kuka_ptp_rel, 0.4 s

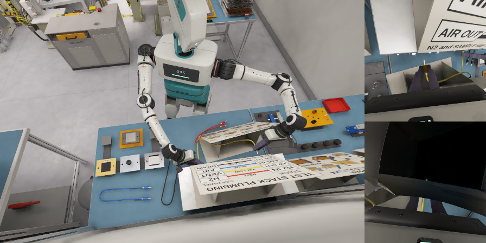R joints 76 -14 -88 32 115 -58 13, 534 224 56, -8 66 -75, 32 -70 -64, 30. L joints 132 100 -117 97 102 -90 30, 382 506 171, 25 -29 -93, 45 -81 37, 14. Torso joints 364. Base. Camera 777 197 1060, -44 -14 -89, -28 96 -1

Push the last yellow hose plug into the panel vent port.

R: PTP_REL {A1 1.91, A2 12.94, A3 0.70, A4 20.20, A5 -1.78, A6 2.48, A7 5.73}
L: GRIP(0.0)
